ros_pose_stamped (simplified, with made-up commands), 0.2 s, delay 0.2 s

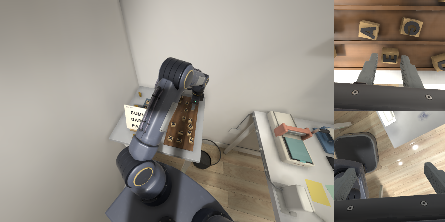R 297 -420 1234, 0 0 -100, 0 -100 0, 110. L 580 216 845, 0 0 -100, 96 30 0, 36. Base. Head 36 52. Camera 34 43 1484, 50 36 -79, 59 -81 0
right_pose: {position: {x: 0.2965, y: -0.4203, z: 1.2341}, orientation: {x: -1.000, y: 0.000, z: 0.001, w: 0.001}}
right_gripper: {position: 0.1100}
left_pose: {position: {x: 0.5802, y: 0.2160, z: 0.8452}, orientation: {x: -0.593, y: -0.805, z: 0.000, w: 0.001}}
left_gripper: {position: 0.0361}
base: {forward: 0.0000, left: 0.0000, turn_left: 0.000}
head: {pan: 0.630, tilt: 0.907}

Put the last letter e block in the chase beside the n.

right_pose: {position: {x: 0.2964, y: -0.4201, z: 1.2343}, orientation: {x: -1.000, y: 0.000, z: 0.001, w: 0.001}}
left_pose: {position: {x: 0.5803, y: 0.2163, z: 0.8334}, orientation: {x: -0.593, y: -0.805, z: 0.000, w: -0.001}}
base: {forward: 0.0001, left: 0.0000, turn_left: 0.000}
head: {pan: 0.628, tilt: 0.907}
